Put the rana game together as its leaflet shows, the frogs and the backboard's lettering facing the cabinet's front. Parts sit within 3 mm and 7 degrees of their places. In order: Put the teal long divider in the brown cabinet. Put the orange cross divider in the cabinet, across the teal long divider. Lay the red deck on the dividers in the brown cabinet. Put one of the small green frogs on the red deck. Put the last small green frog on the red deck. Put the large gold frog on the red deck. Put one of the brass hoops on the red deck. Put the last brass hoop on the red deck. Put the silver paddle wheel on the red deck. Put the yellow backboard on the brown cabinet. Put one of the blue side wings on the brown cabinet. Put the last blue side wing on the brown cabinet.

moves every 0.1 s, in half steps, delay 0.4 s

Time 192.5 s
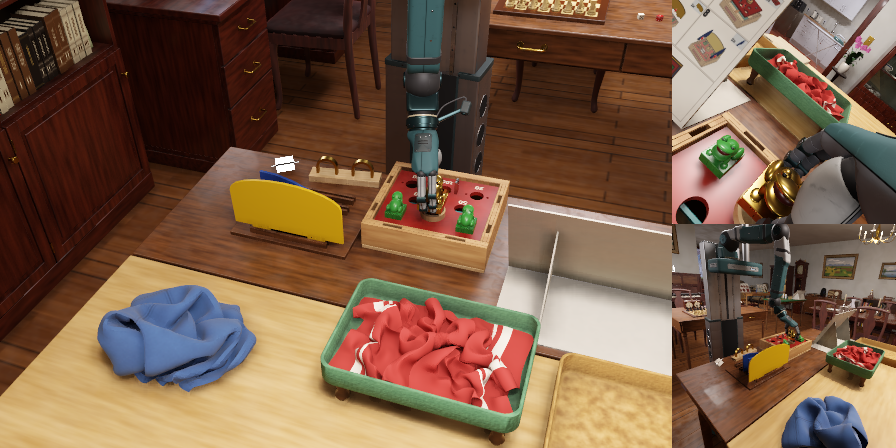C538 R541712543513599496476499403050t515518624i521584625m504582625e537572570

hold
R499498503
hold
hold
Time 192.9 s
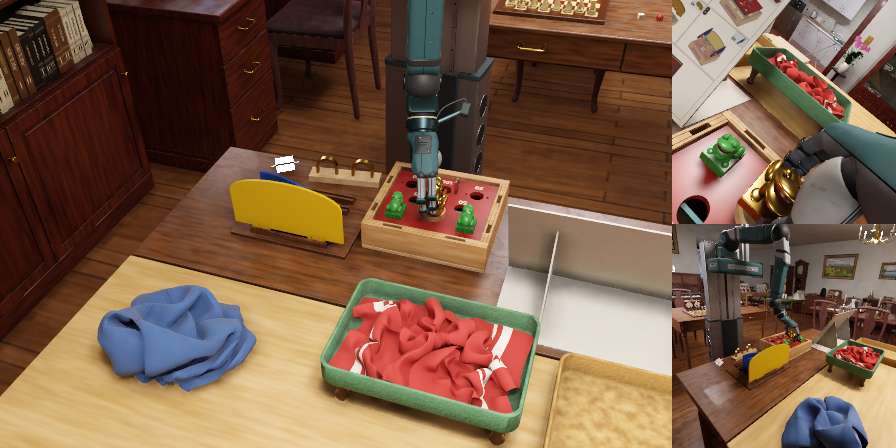C538 R541713542513599496476499403050t515518624i521584625m504582625e537573570

R502488499
R502478499
R502480499
hold
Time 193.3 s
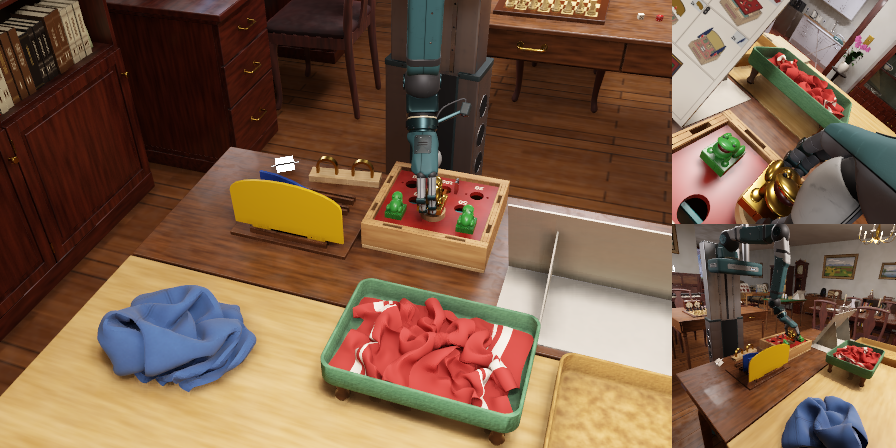C538 R541713543513599496476499403050t515518624i521584625m504582625e537573570

hold
hold
R500498500502500499500
R498500501504500500500
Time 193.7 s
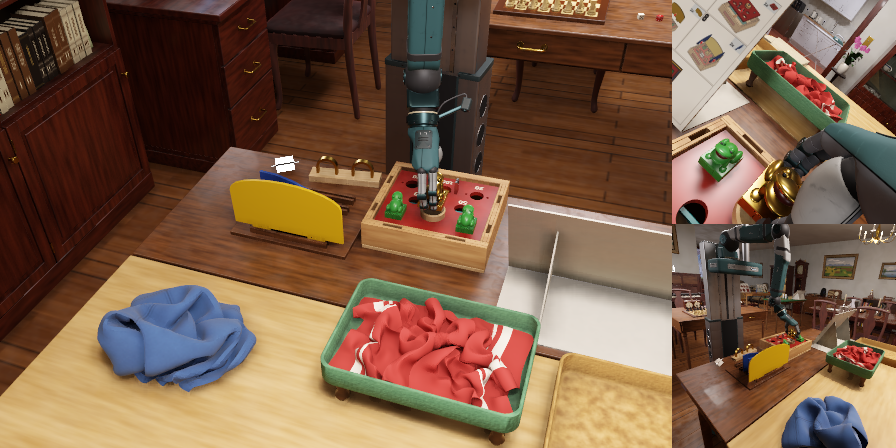C538 R541710543513599496476499403050t515518624i521584625m504582625e537571570

R498500501506500500500
R501502502508500499500
R500504500
R500508500
R500510500
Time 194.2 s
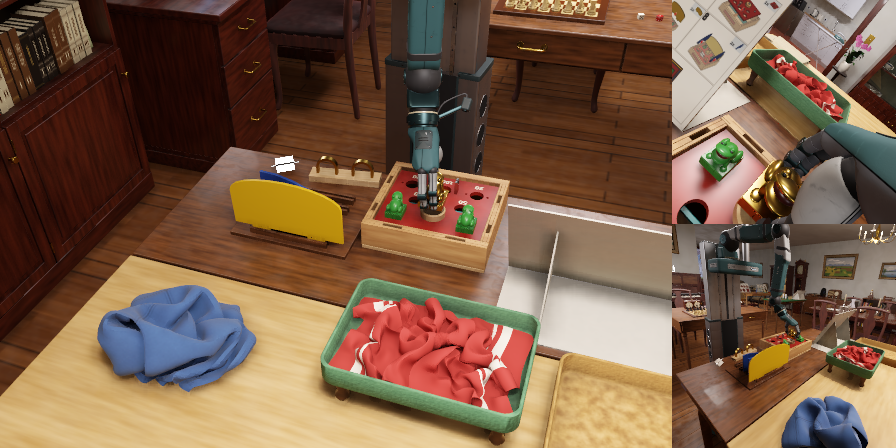C538 R541710543513599497476500403050t515518624i521584625m504582625e537570570

R500508500
R500508500
R501508502
R500498500
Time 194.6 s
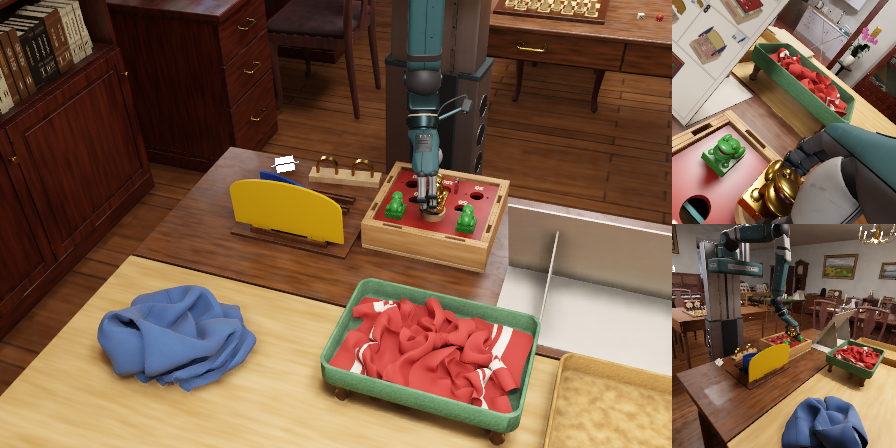C538 R541712543513599501476504403050t515518624i521584625m504582625e537570570

R501498502
hold
R499498503
hold
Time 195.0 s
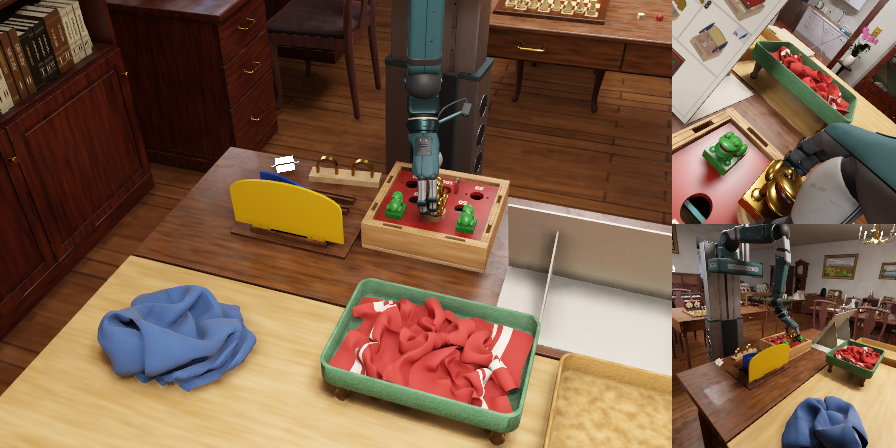C538 R541713543513599501476504403050t515518624i521584625m504582625e537572570

hold
hold
R500502500
R500506500
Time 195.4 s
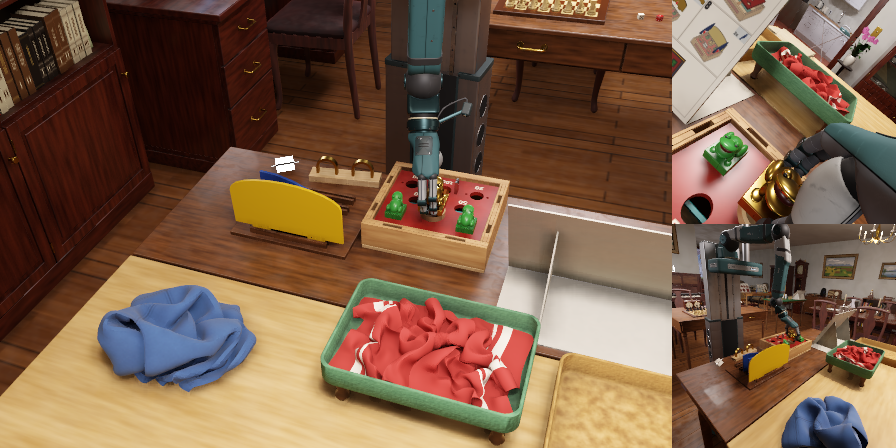C538 R542713543513599501476504403050t515518624i521584625m504583625e538572570

R498508501
R500498500
hold
R500500500
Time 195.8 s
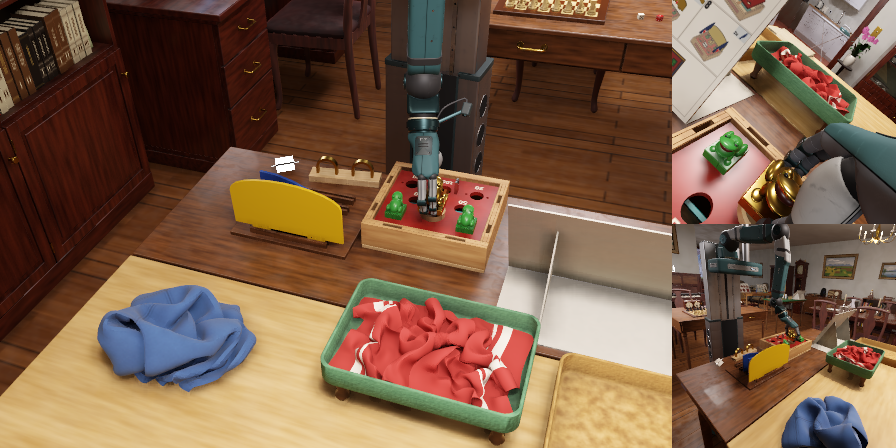C538 R541713543513599501476504403050t515518624i521584625m504582625e537572570

hold
hold
hold
R499488503
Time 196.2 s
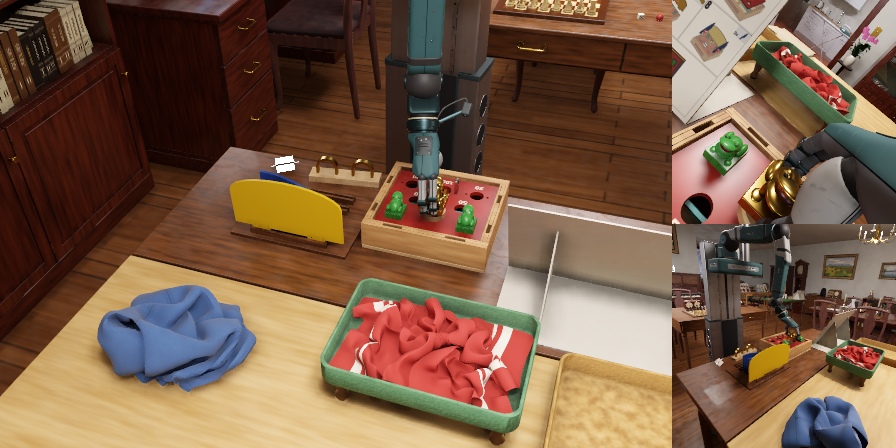C538 R542713543513599501476504403050t515518624i521584625m504582625e538572570

R499478503
R500480500500500500500
hold
hold
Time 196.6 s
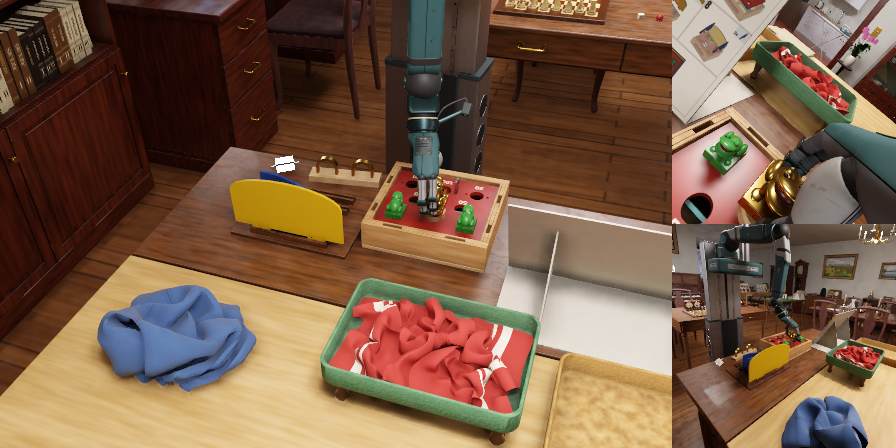C538 R541713543513599501476504403050t515518624i521584625m504582625e537572570

hold
R499500503
R500500504500502500500t502525494m501490498
R500502506499502498500
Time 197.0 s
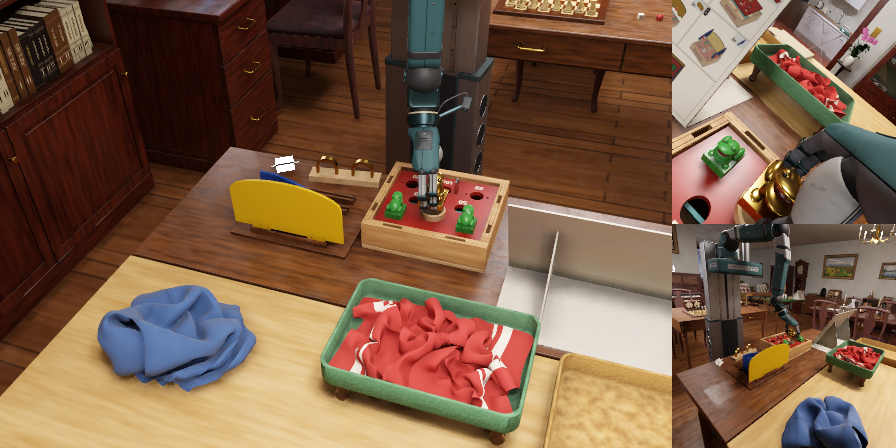C538 R541710543513599501476504403050t515518624i521584625m504582625e537569570

R500502506499502498500
R500504506499502498500
R499504503
R498508501
R500510500
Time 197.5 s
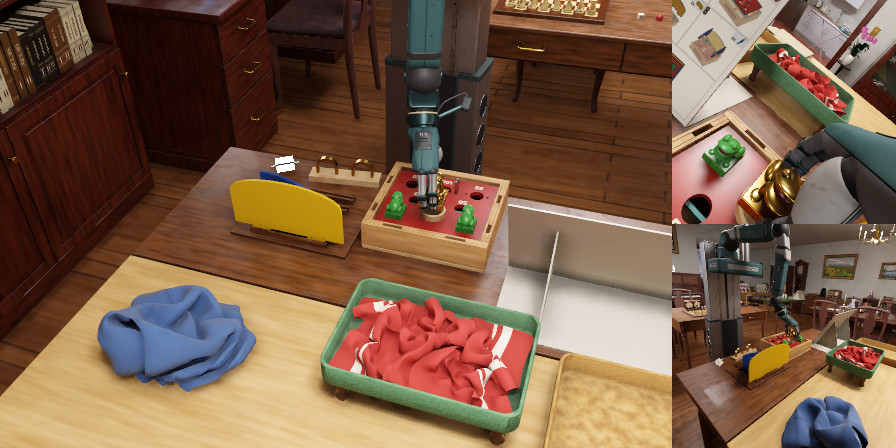C538 R542711544514599501476504403050t515518624i521584625m504582625e537569570

R501512502
R501510502
R500498500
R500496500
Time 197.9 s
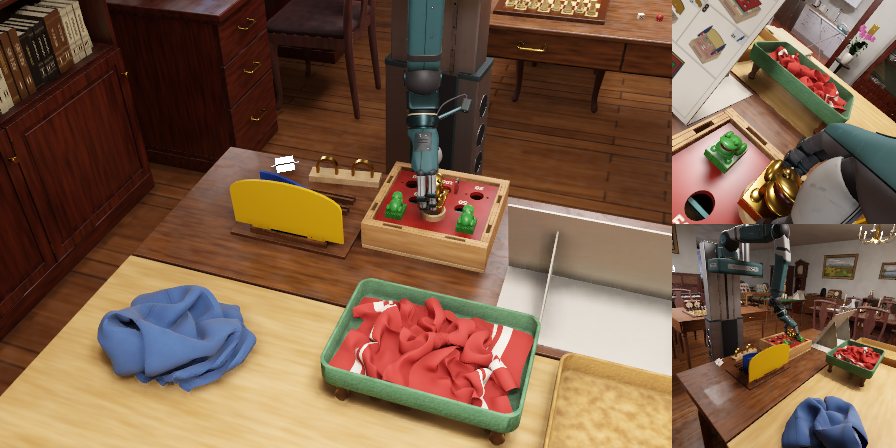C538 R541712544515599500475504403050t515518624i521584625m505582625e537571570

hold
hold
hold
hold
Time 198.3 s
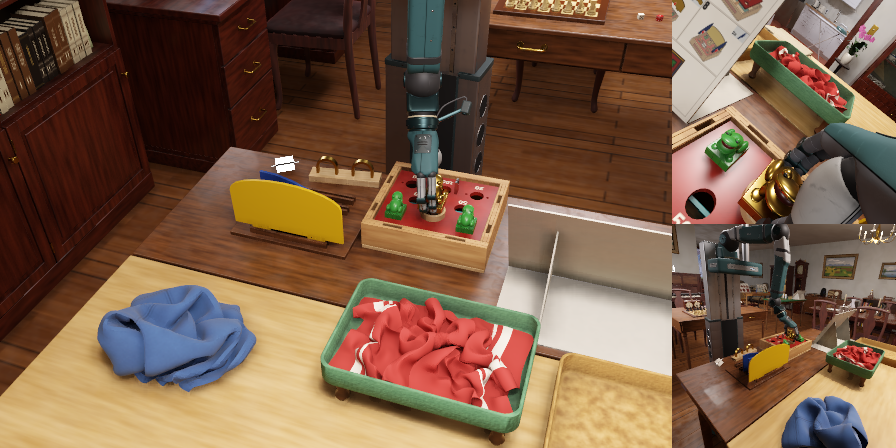C538 R542713544515599500475504403050t515518624i521584625m505582624e537572570

hold
R502498499
R501496497
hold
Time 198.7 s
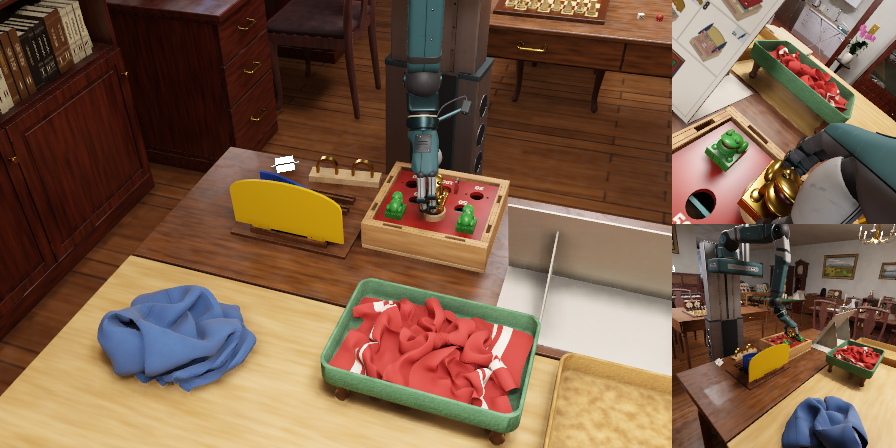C538 R542713544515599500475504403050t515518624i521584625m505582624e537572570

R499498498498500501500
R500502500
R501506502
R501510502
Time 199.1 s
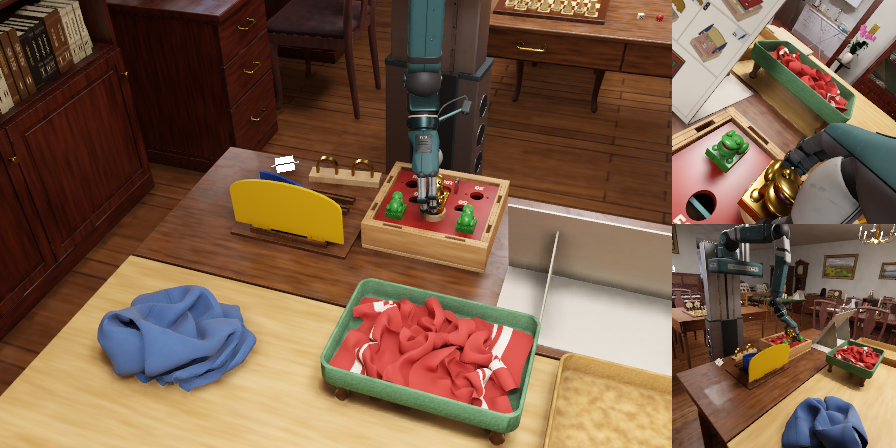C538 R542712544515599501475504403050t515518624i521584625m505582624e538572570

R501510502
R501510502
R501506502
Rt503525495
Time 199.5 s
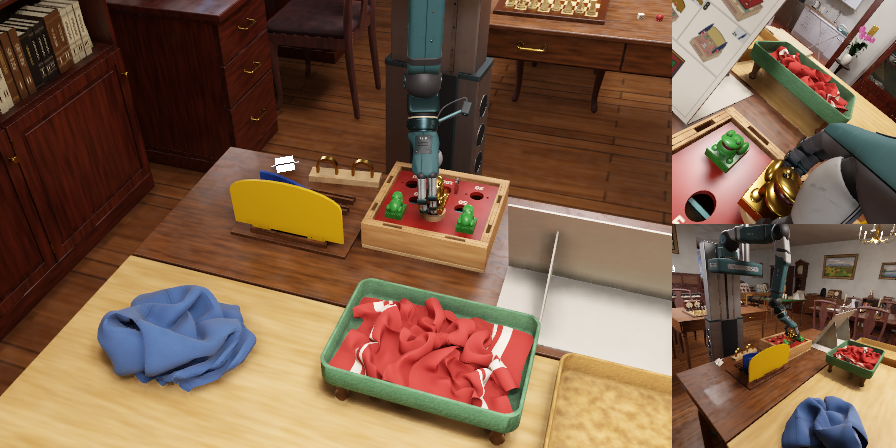C538 R542713544515599500475503403050t515518624i521584625m505583624e538572570

hold
hold
R500502500t502516497i500491499m500494499
Rt500503499i500498500m500499500
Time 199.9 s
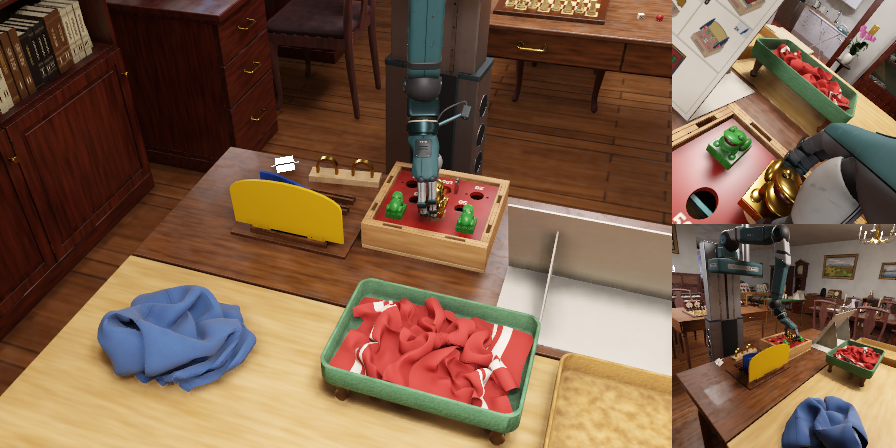C538 R542715544515599500475503403050t515518624i521584625m505583624e538575570

Rt500498500i500502500m500502500
R502500499t500497500i500504500m500504500
Rt500489500i500508500m500508500
Rt500487499i500508500m500508500
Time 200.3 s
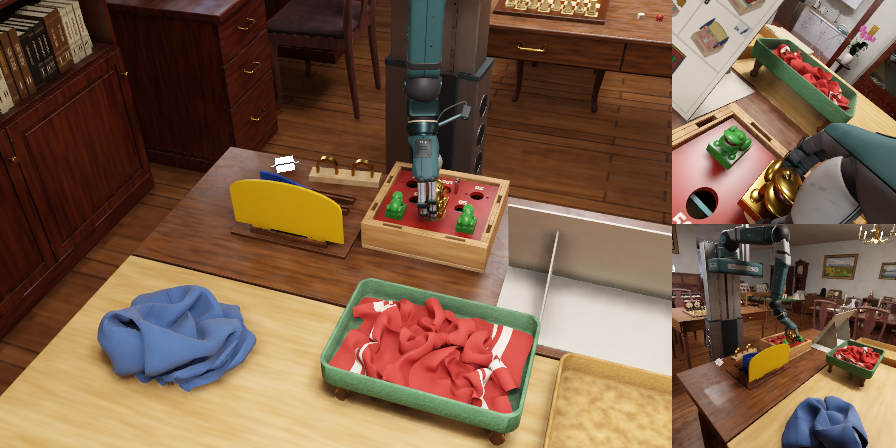C538 R542716544515599500475503403051t515518624i521585625m505583624e538575570

Rt500492500i500501500m500502501
Ri500496500m500498501
Ri500495500
R499498503
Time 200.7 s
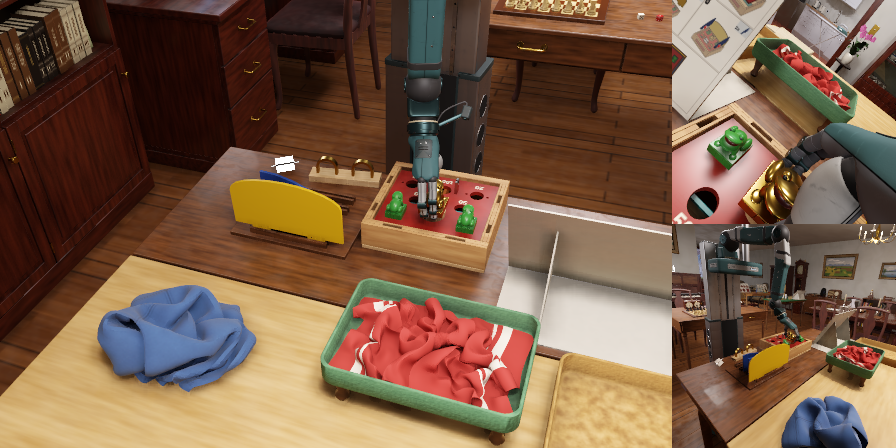C538 R542716544515599500475503403065t515510624i521591625m505589625e538575570

R499496503
R498494501
R500486500
R498474501
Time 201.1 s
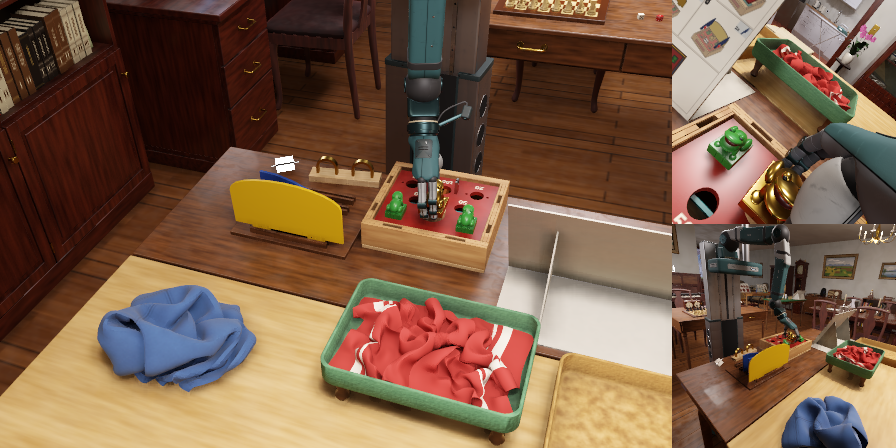C538 R542716544515599500475503403069t515505624i521589625m505589625e538575570

R498460501
R497446499
R499440498
R499450498
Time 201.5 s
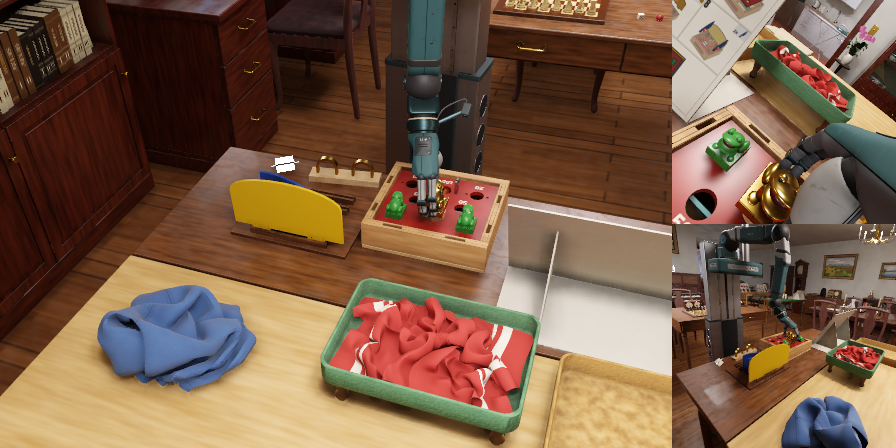C538 R542713544515599500475503403069t515505624i521588625m505589626e538573570

R500466500
hold
hold
R500500500
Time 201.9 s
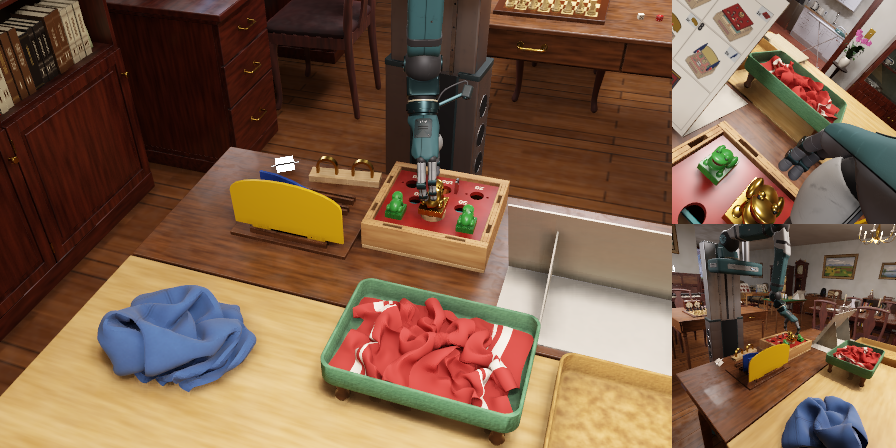C538 R541703544514599500475503403069t515505624i521588625m505589626e537563571

hold
hold
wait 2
R498500501
hold
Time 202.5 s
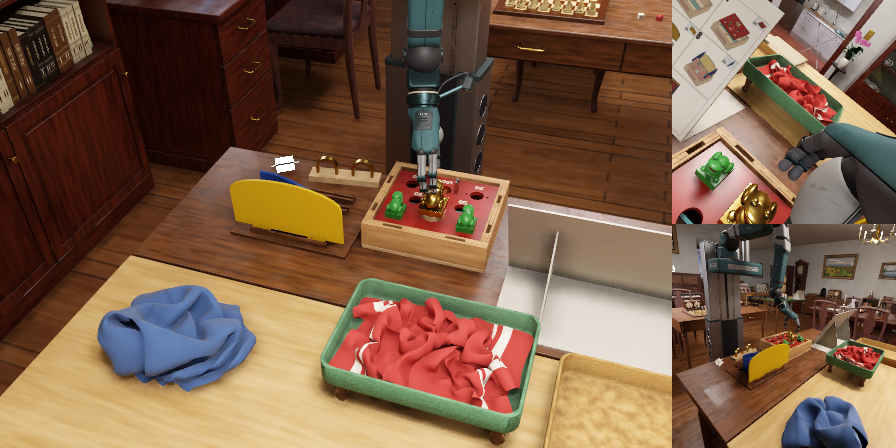C538 R541699544514599500475503403069t515505624i521588625m505589626e537559572

hold
R500500500
Rt500503500i500496500m500497500
R493492514505498502500t500505500i500495500m500495500
R483482533510496504500m500495500
R467482557518494508500m500499500
R454492573525494509500t501511500i500492500m500496500
R445512583532492509500t500503500i500498500m500498500
R442532586533492508500t500499500i500501500m500499500
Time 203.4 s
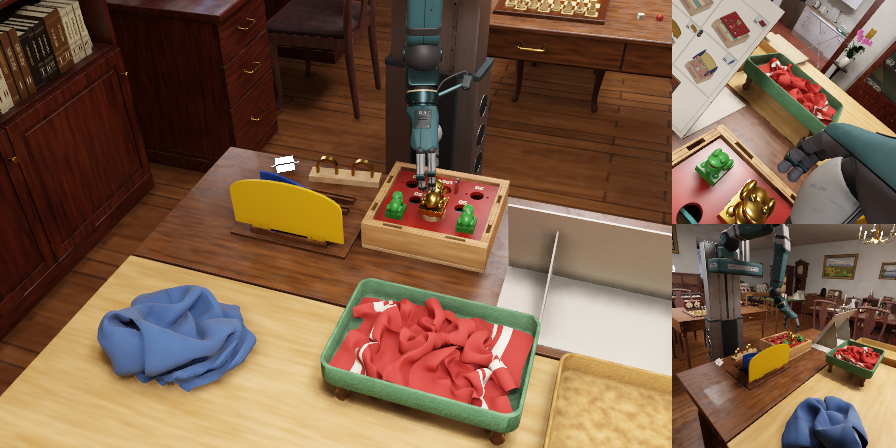C538 R540699546513599502476505403062t515508624i521584625m505585626e537558572

R440542587535494505500
R438542588533496502500
R437540590532498500500
R435540595533500495500
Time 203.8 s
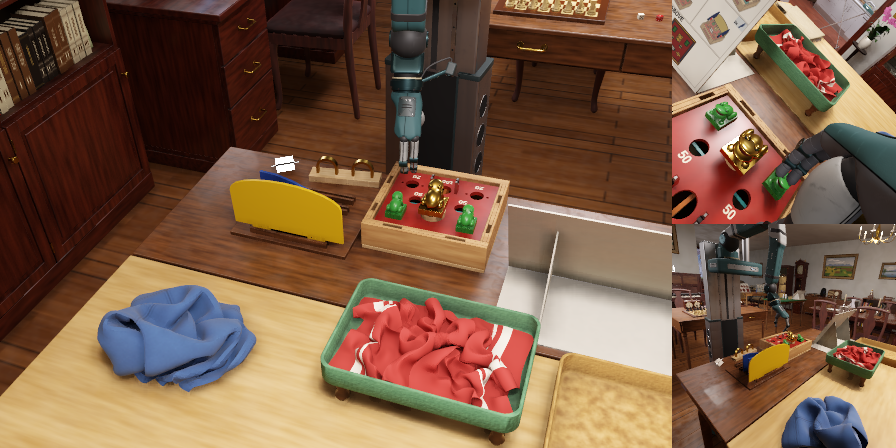C538 R531699562507598521479522405052t515514624i521580625m505582626e530553575

R441540593530502494500
R446538585527504491500
R456532567520504492500
R465522547514504492500
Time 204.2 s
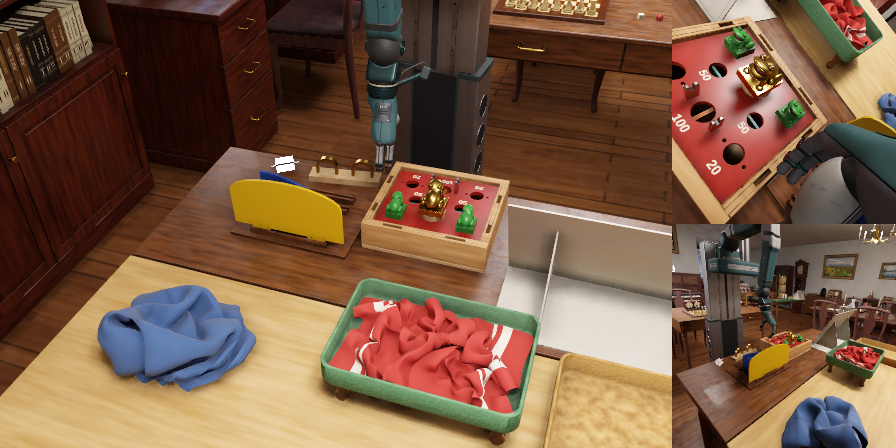C538 R519707581505590543482543412057t515511624i521583625m505583626e517559576

R480512525
R493504509504500498500
hold
R499500498500500500500
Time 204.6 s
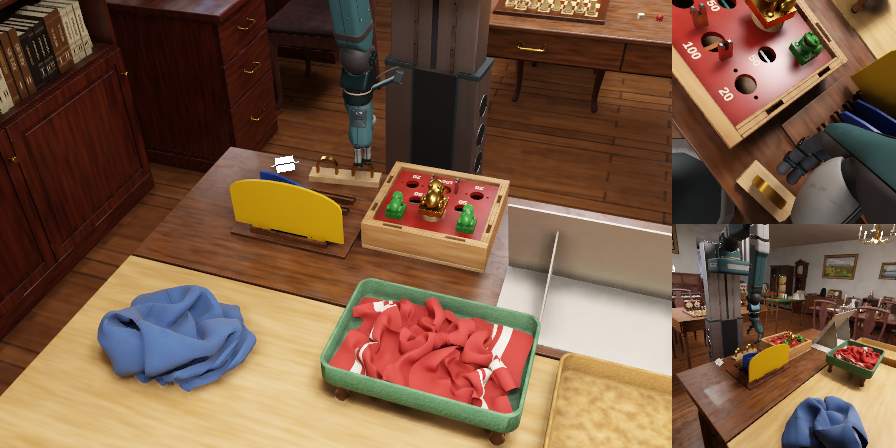C538 R509714598512581557482558421057t515511624i521583625m505583626e500566582

hold
hold
R498516496t500505500i500495500m500495500
R497534493
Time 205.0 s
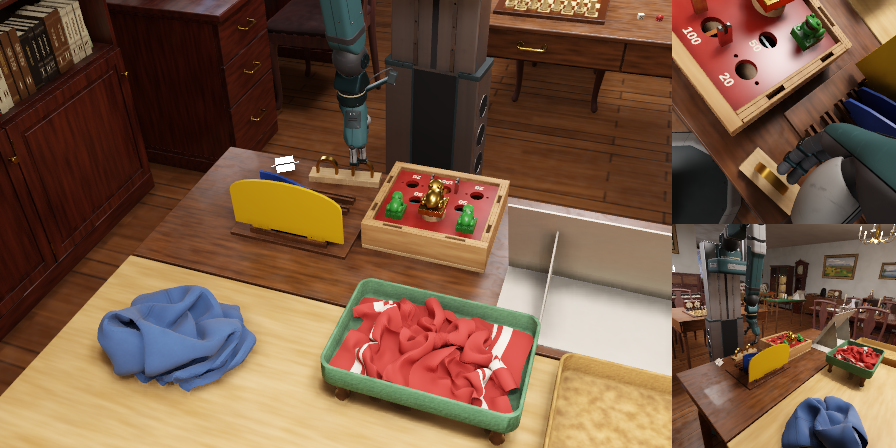C538 R508715600513579559483561422057t515511624i521583625m505583626e496568584

R498546494t500505500i500495500m500495500
R499544498t501500500i500499500m499499500
R502540504498502501500t501508499i500494499m500497499
R502534506t500502500i500498500m500498500
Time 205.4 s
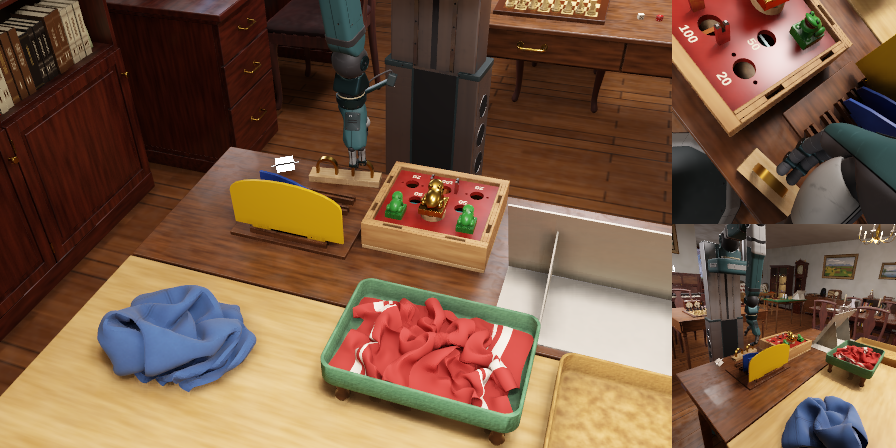C538 R507717599513580559483561422052t515513624i521580625m505580626e496569584

R502522506t500509499i500494499m500496499
Rt499499500i500501500m499500500
Rm500501500
Ri500503501
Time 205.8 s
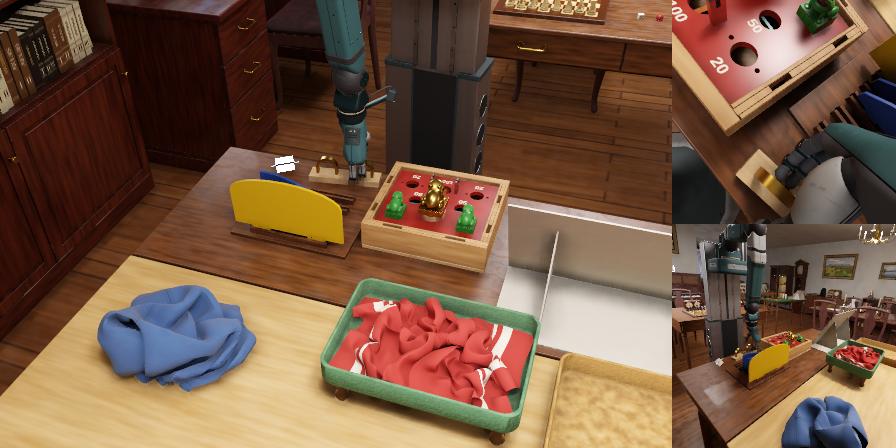C538 R507726599514580559482561422042t516519624i521575625m504576625e496578583

hold
hold
hold
R502500499
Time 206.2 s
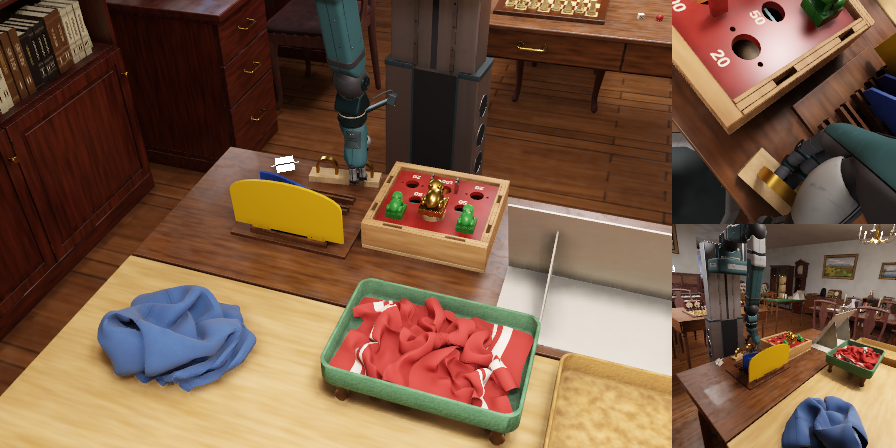C538 R508728600513580559482560422041t515519624i521575625m504576625e496581583

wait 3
Rt500505500i500495500m500495500
hold
Ri500494500m500495500
Rt500504500i500494500m500495500
Ri500494500m500495500
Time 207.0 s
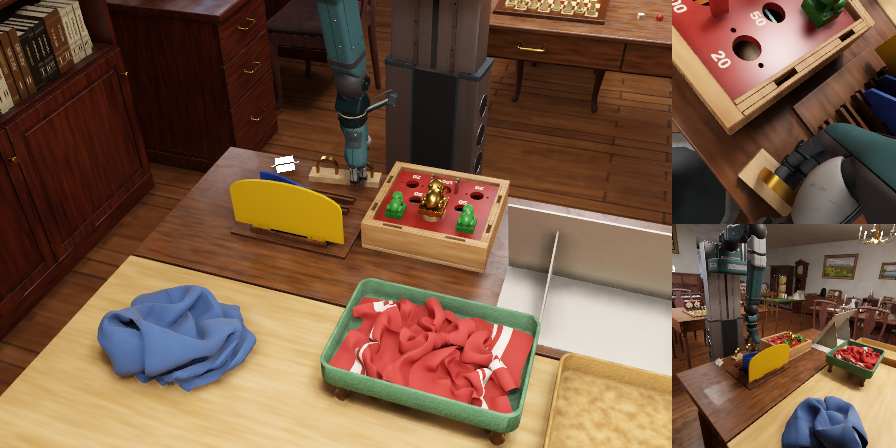C538 R508728600513580559482560422042t515519624i521575626m504576625e496581583

Rt500503500i500494500m500495500
Rt500503500i500494500m500495500
Rt500504500i500494500m500495500
Rt500504500i500494500m500495500
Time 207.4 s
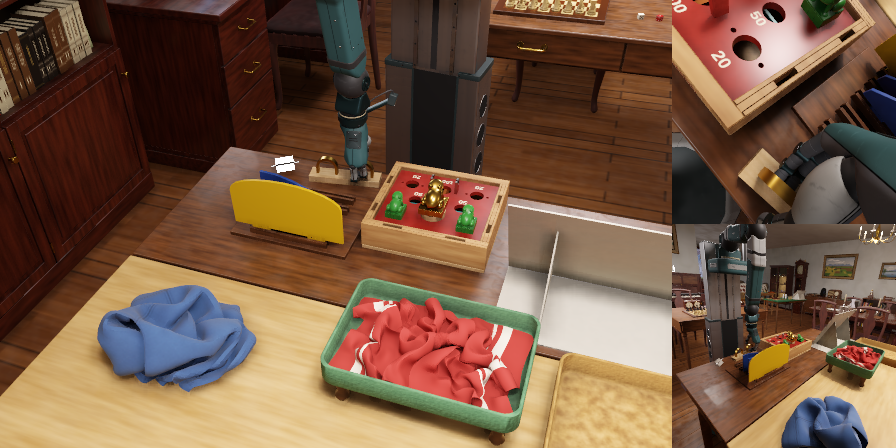C538 R508728600513580559482560422030t515524624i521568626m504569625e496581583

Rt500504500i500495500m500495500
Rt500504500m500495500
Rt500504500m500496500
Rt500504500
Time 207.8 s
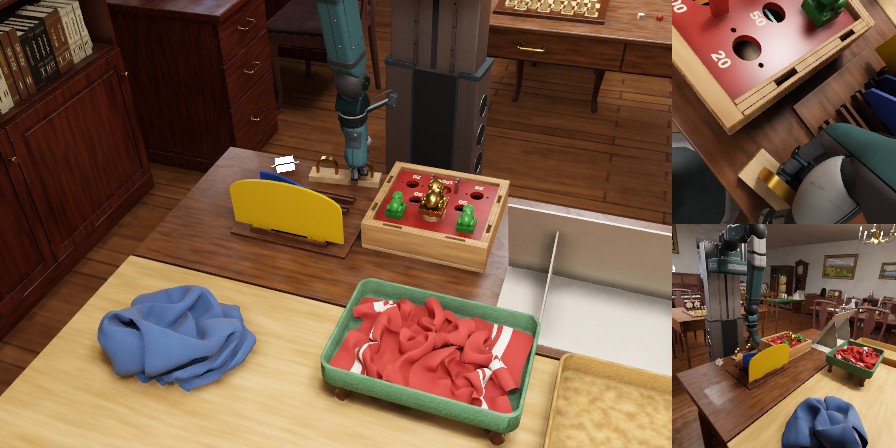C538 R508728600513580559482560422019t515528624i521561626m504563625e496581583

Rt500504500
Rt500504500
Rt500502499i500497499m500499499
Rt500506498i500495498m500497499
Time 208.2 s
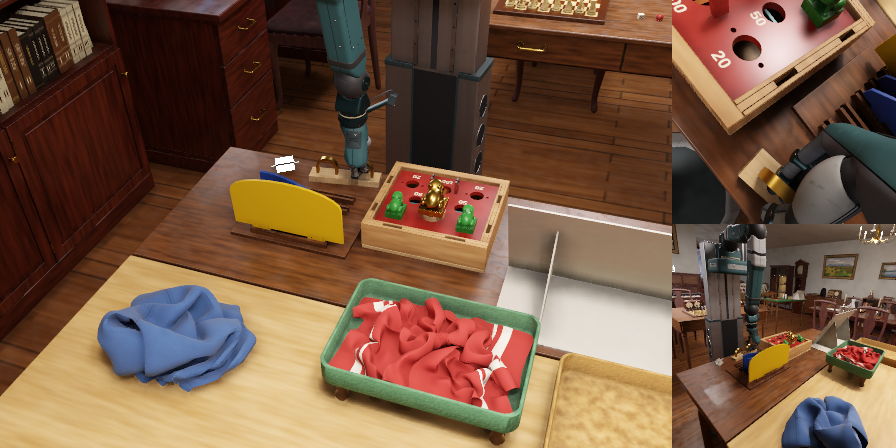C538 R508728600513580559482560422009t515532624i521556626m504557625e496581583

Rt500501500i500499500m500499500
Rt500504499i500498499m500499500
Rt500506498i499496498m500499499
Rt501508498m500498499
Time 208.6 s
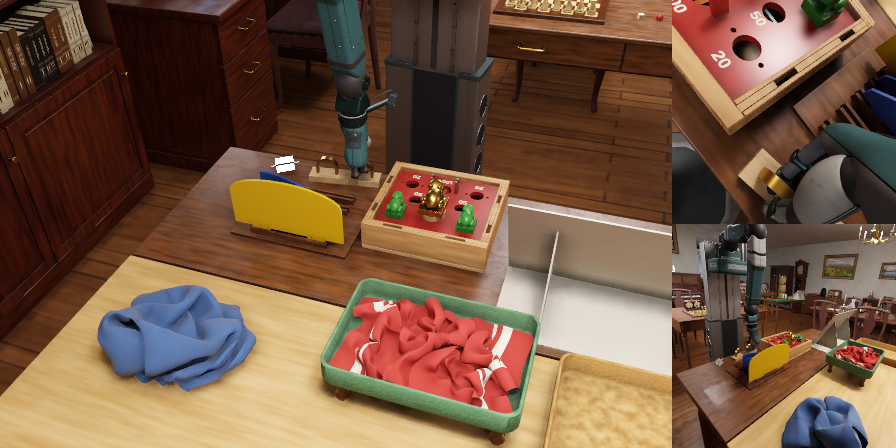C538 R508728600513580559482560422004t515537624i521555626m504556625e496581583

R500496500t500503500i500498500m500499500
R499488498t500499500i500499500m500501500
R499480498t500499500m500501501
R500478500i500498500
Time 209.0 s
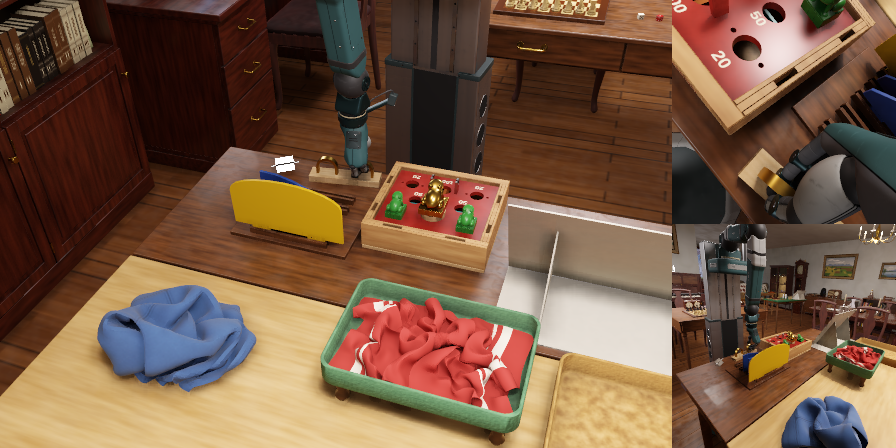C538 R508728600513580559482560422000t515541623i521552624m504554624e496581583

R501480502
R501480502
R501484502
R501490502
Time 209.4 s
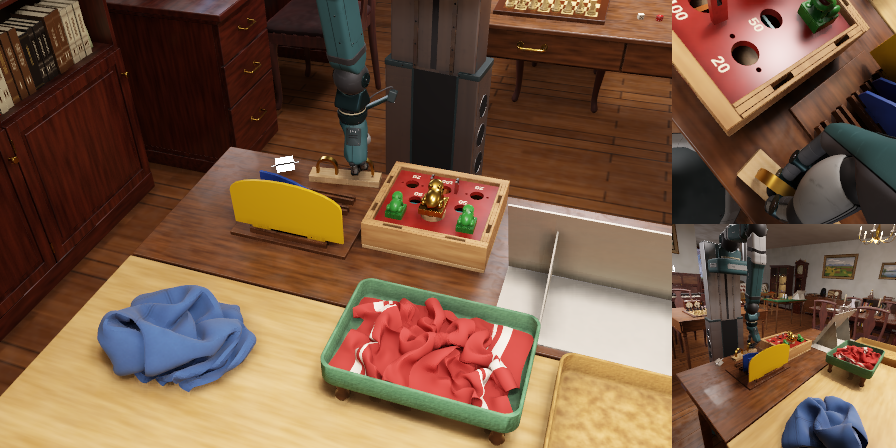C538 R508725599513580559482560422000t515540623i521552625m504554625e496579583

hold
Rt501500501i500500499
hold
R507488495500490500500t500499500
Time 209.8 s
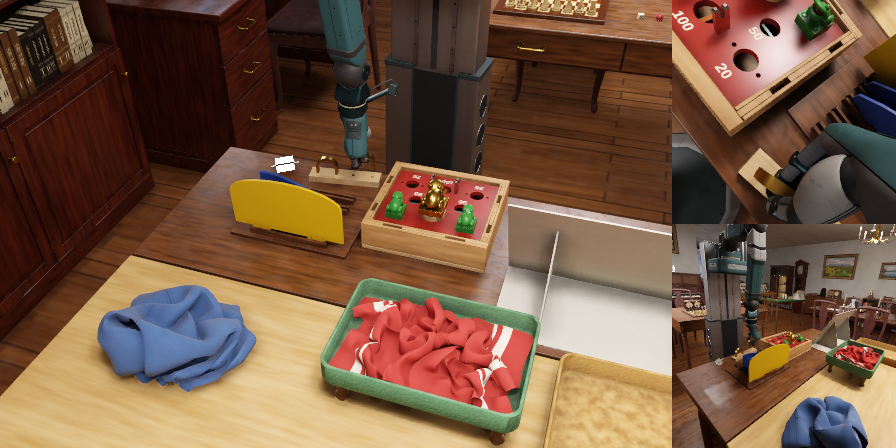C538 R508722600513580559482560422000t515540623i521552625m504554625e496575583

R521468487500472500500i500500501
R538448476500446500500
R557430466500422500500i500499500
R564434466500414500500
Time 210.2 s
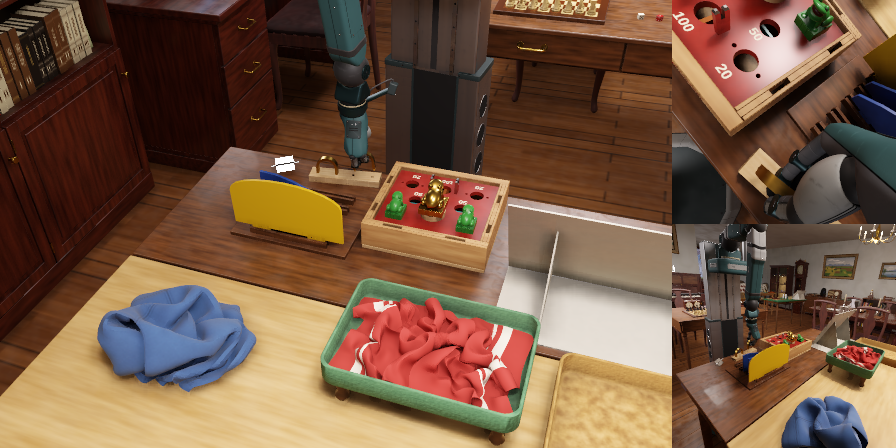C538 R508721600513580559482560422000t515539624i521553625m504554625e496575583

R558454468500420500500
R549472472500430500500
R546478475500436500500t500501500
R546482475500438500500t500502500i500499500
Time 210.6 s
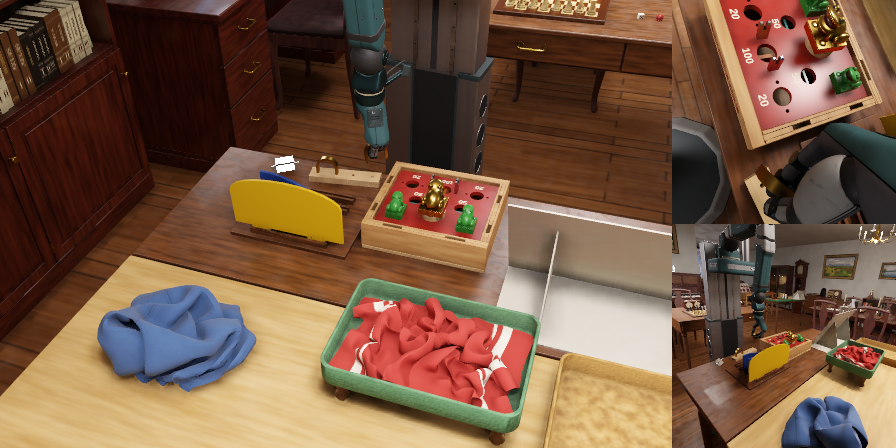C538 R516710594487580559516560422000t515538624i521553625m504554625e508565578

R545486473500438500500
R545490473500438500500t500501500
R545490473500440500500
R553488466498430501500
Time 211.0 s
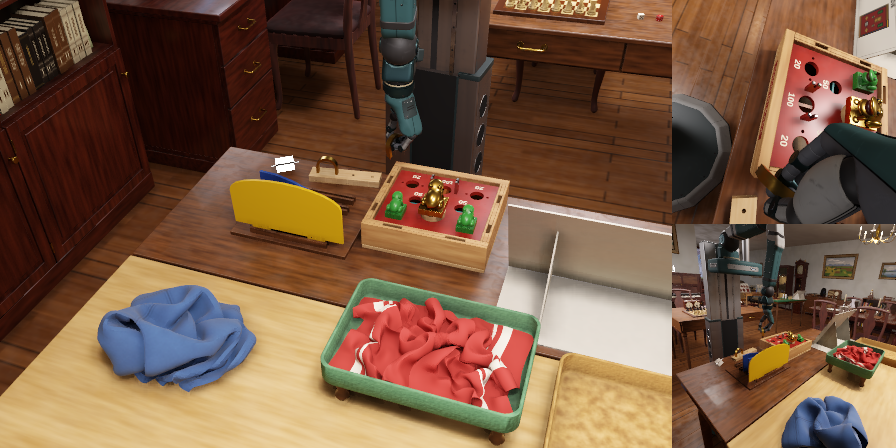C538 R525704588460580545552560439000t515539624i521552625m504554625e525557574

R567486458498410501500t501500500
R578488453498394501500
R580492452498392501500
R577500451498394501500t499500500i499500500
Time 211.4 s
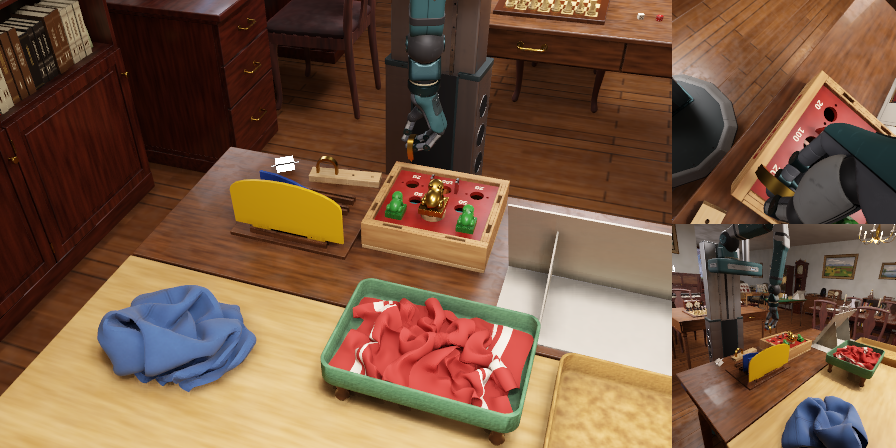C538 R534701581445580523573560468000t515539624i521553625m504554625e539554573

R575508450499398503500
R572524449499406503500
R565542452498418501500
R548554465498442501500t501500500i501500500
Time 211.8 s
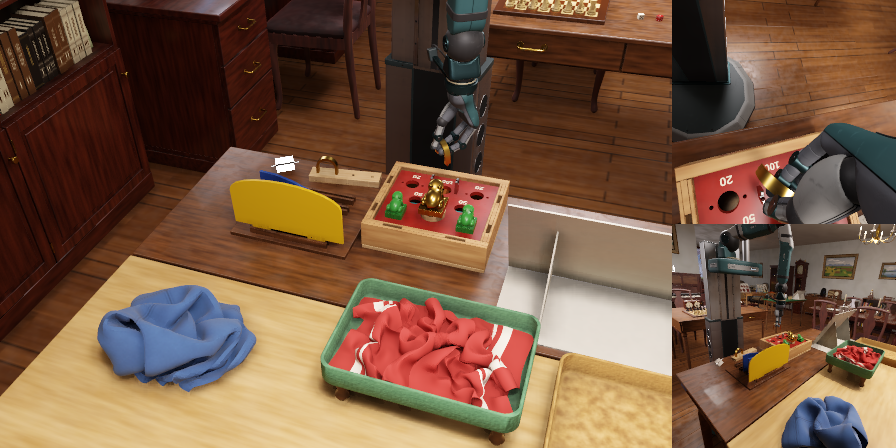C538 R550699570443580479576561524000t516538624i521552625m504554625e556552575

R525552481500470500500
R509538494500490500500
R502518499
hold
